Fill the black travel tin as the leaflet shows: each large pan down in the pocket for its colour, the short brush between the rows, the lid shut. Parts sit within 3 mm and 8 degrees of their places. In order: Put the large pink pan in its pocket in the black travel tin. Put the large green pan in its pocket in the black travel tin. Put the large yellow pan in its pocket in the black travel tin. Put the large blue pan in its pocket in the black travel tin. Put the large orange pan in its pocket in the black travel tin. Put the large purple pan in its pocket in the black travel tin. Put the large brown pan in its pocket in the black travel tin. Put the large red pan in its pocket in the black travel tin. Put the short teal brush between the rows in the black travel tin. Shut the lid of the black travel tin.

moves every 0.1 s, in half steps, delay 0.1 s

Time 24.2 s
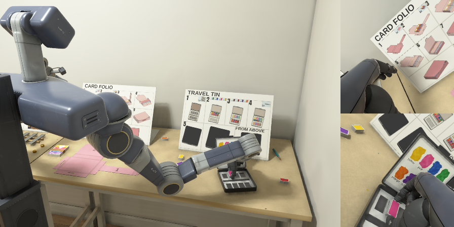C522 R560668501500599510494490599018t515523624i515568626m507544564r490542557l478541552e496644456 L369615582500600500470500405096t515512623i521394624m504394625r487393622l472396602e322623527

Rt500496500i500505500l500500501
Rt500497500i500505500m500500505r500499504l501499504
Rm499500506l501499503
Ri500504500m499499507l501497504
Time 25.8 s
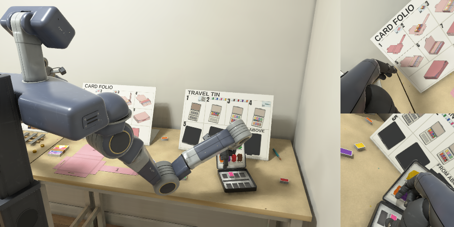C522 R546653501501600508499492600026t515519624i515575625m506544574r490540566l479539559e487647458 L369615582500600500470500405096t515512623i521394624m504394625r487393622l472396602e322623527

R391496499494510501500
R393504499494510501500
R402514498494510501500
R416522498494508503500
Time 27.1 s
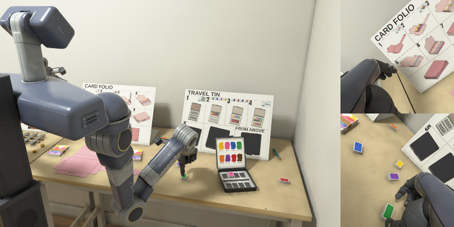C522 R511663501501600500511500599026t515519624i515575625m506544574r490540566l479539559e463660441 L369615582500600500470500405096t515512623i521394624m504394625r487393622l472396602e322623527

R507518495
R507524495t500498500
R504526497i500501500
R502520498
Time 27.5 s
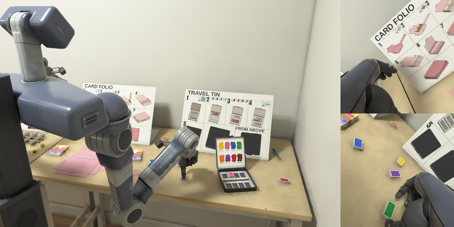C522 R512667501501600500511500599028t515517624i515577625m506544574r490540566l479539559e462661439 L369615582500600500470500405096t515512623i521394624m504394625r487393622l472396602e322623527

R500514498
hold
hold
hold
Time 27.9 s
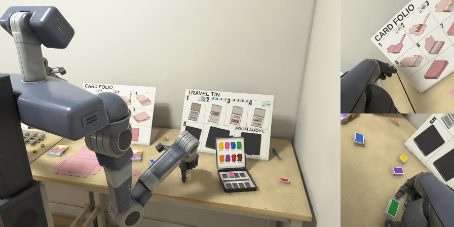C522 R512669501501600500511500599029t515516624i515577625m506544574r490540566l479539559e461661437 L369615582500600500470500405096t515512623i521394624m504394625r487393622l472396602e322623527

Rt500505500i500492500
Ri500490500
Rt500505500i500495500
Rt500504500i500496500
Rt500504500
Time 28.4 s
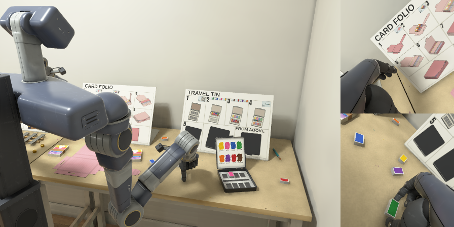C522 R512669501501600500511500599021t515521624i515570625m506544574r490540566l479539559e461661437 L369615582500600500470500405096t515512623i521394624m504394625r487393622l472396602e322623527

Rt500504500
Ri500496499
Rt501508498i501490498m500500498r500500498l500501499
Rt501514497i502485496m500500497r500500497l501500497
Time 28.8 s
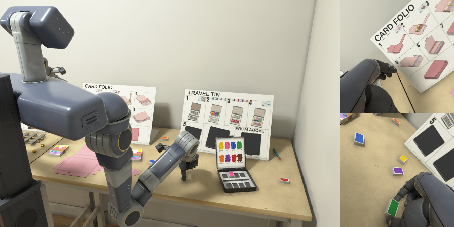C522 R512669501501600500511500599017t515524625i515568625m506544574r490540566l479539559e461661437 L369615582500600500470500405096t515512623i521394624m504394625r487393622l472396602e322623527

Rm500500497
Rm500500497r500500497l501501497
R500496498t501512497i501488497m500500497r500500497l501500498
R500490498t501510498i501490498m500500497l500500498
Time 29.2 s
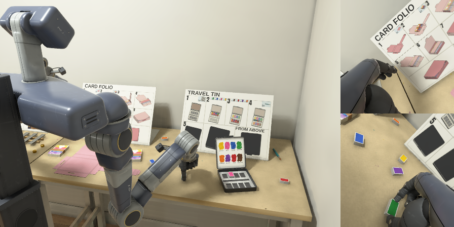C522 R512669501501600500511500599016t515525624i516567625m506544570r490540562l479540556e461661438 L369615582500600500470500405096t515512623i521394624m504394625r487393622l472396602e322623527

R500482498t501509498i501491498m500500497r500500497l500500498
R507474495500498500500t501508498i501492498m500500497l500500498
R519466490500494502500t501506499i501493499m500500497r500501497l500501498
R540464485499486506500t500505499i500494499m500501498
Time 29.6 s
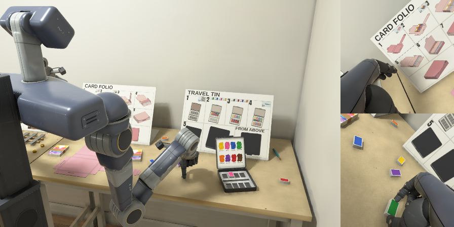C522 R513665500501600500510500599016t515524624i515567625m506544566r490540559l479540553e464660442 L369615582500600500470500405096t515512623i521394624m504394625r487393622l472396602e322623527

R567472480497478508500r499502499l500501500e564468568
R589480479497474508500t500505499i501495499m500500501r499501501
R599488482499470508500t500503499i501496499m500499502r500501502l500500502
R604492489501472506500i501497499m500499503r500500503
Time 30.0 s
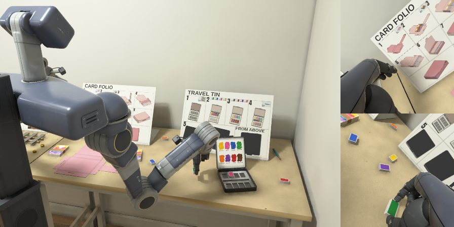C522 R529659497495600498493502600017t515524624i515567626m506544565r490542558l479541553e482651455 L369615582500600500470500405096t515512623i521394624m504394625r487393622l472396602e322623527

R603492499502476502500t500502500m500500504r500499503l501499502
R602494509506486501500t500506499i500495499
R599498516510496497500t501510498i501490498m500501500r500500499
R591502517513506494500t501514497i501487497m500500497r500501498l500501498
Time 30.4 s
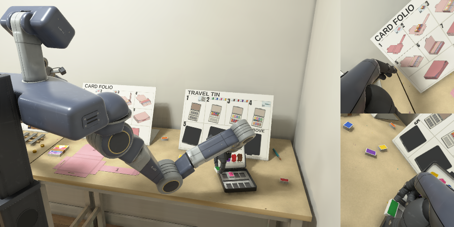C522 R552658498492600500478498598017t515524624i515567625m506544569r490541561l479540555e500638458 L369615582500600500470500405096t515512623i521394624m504394625r487393622l472396602e322623527

R583504516513516492500r500501497
R569510513511520493500t501511498i502489497m500500497
R554518507509520493500t501509498i502491497m500500497r500501497l500501498
R536522502505516495500t500508499i501492498m500501498
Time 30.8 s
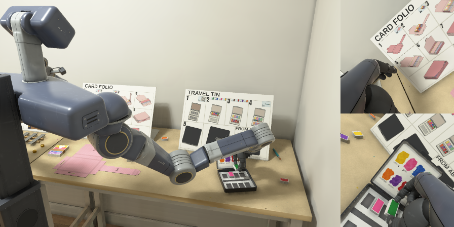C522 R569660501497600509488491599016t515524624i515566625m507544565r490542558l479541553e507633457 L369615582500600500470500405096t515512623i521394624m504394625r487393622l472396602e322623527

R516522502502508496500t500507499i500493499
R504514500t501510498i501491498
R500506500500502498500
Rt500507498i501492498
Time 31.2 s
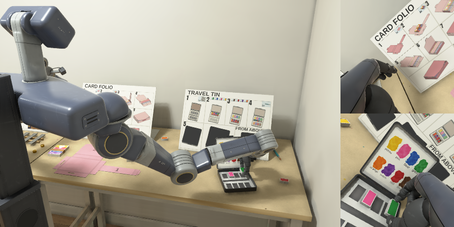C522 R573664502499599511493489599016t515524624i515567626m507545564r490542557l478542552e507633457 L369615582500600500470500405096t515512623i521394624m504394625r487393622l472396602e322623527

Rt501505499i501494499m500500501r500500501
Rt500504499i500495499m500499502r500500502l501499501
Rt501506499i501495499m500499503r500499502l501499502
Ri501494499
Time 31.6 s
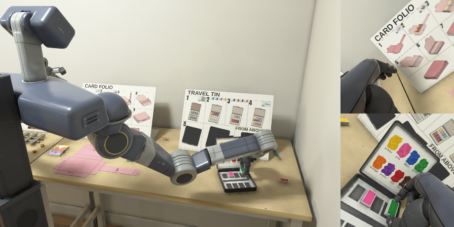C522 R573664502500599511493489599017t515524624i515567626m507544565r490542558l479541552e507633457 L369615582500600500470500405096t515512623i521394624m504394625r487393622l472396602e322623527

R498498500t500506499l500500501
hold
hold
hold
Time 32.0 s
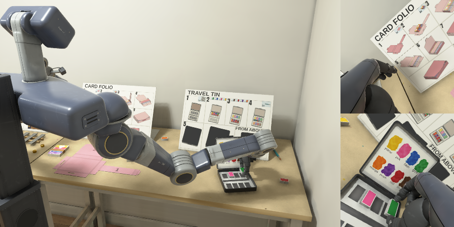C522 R573664502500599511493489599016t515524624i515567626m507544567r490542559l479541553e506633457 L369615582500600500470500405096t515512623i521394624m504394625r487393622l472396602e322623527

R498504500502502500500t500505500i500495499r500500501
R498510500502502502500m500500501l500500501
R500514500t501504500
R500514500t501503499i501496499m500500502r500500501
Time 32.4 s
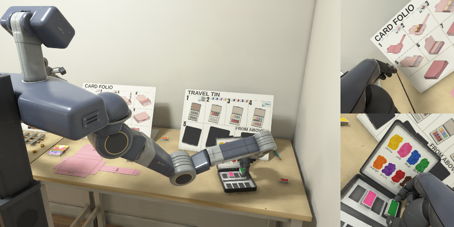C522 R572665502499599511494489599016t514524625i515567626m507544567r490541560l478541554e506634457 L369615582500600500470500405096t515512623i521394624m504394625r487393622l472396602e322623527

R500510500i501497499m500500502r500500502l501499502
R498504500t500502499i500498499m500500503r500499502
R498500498t500503499i500497499r500499502
Rt500507499i500493499
